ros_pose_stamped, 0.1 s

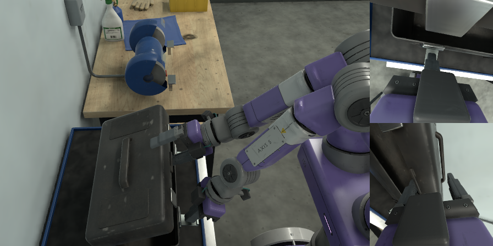R 584 -64 1191, 88 0 -47, 47 0 88, 79. L 516 61 1067, 48 -1 -88, 0 -100 1, 0. Camera 562 526 1882, -4 -71 -70, -100 5 1
right_pose: {position: {x: 0.5836, y: -0.0635, z: 1.1908}, orientation: {x: 0.606, y: 0.605, z: 0.365, w: 0.366}}
right_gripper: {position: 0.0785}
left_pose: {position: {x: 0.5160, y: 0.0609, z: 1.0669}, orientation: {x: 0.969, y: 0.000, z: 0.249, w: 0.003}}
left_gripper: {position: 0.0000}

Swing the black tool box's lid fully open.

right_pose: {position: {x: 0.5977, y: -0.0636, z: 1.2165}, orientation: {x: 0.581, y: 0.579, z: 0.404, w: 0.404}}
right_gripper: {position: 0.0653}
left_pose: {position: {x: 0.5168, y: 0.0611, z: 1.0620}, orientation: {x: 0.969, y: 0.000, z: 0.246, w: 0.002}}
left_gripper: {position: 0.0002}
